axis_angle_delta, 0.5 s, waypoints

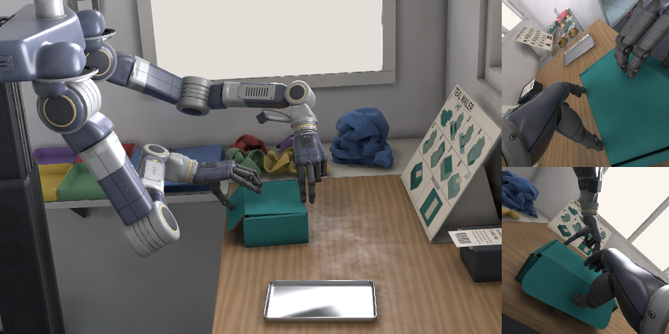R 421 48 84, 54 -1 -84, 84 -1 54, 66, tips 15 10 125, 21 91 125, 4 91 125, -13 91 122, -27 90 109. L 576 60 84, 0 -1 -100, 0 100 -1, 96, tips 15 12 123, 27 -106 124, 7 -107 125, -10 -40 66, -21 -39 59. Base. Camera 340 -1722 810, 6 94 -34, 99 -8 -6

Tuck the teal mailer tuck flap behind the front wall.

right position: 0.7 0.0 -0.4; rotation: 0.00 -1.00 0.02 1.6; gripper: 7.5; thumb: 0.1 -0.9 -0.1; index: 0.0 0.0 0.0; middle: 0.0 0.1 0.0; ring: 0.0 0.0 0.0; little: -0.1 0.2 -0.1
left position: 0.0 0.1 -0.5; rotation: 0.99 0.07 0.09 0.6; thumb: 0.0 0.0 0.0; index: -0.4 0.2 0.1; middle: 0.0 0.0 0.0; ring: 0.0 0.0 0.0; little: 0.0 0.0 0.0
base: 0.0 0.0 0.0
